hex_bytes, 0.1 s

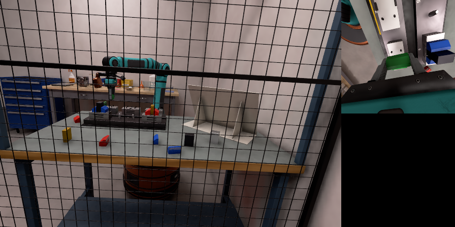R -392 198 1124, 0 100 0, 4 0 -100, 56. Base. Camera 346, 1 25 97, 100 -6 0

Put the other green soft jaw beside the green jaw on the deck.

7FF7F385D800800800954800800800
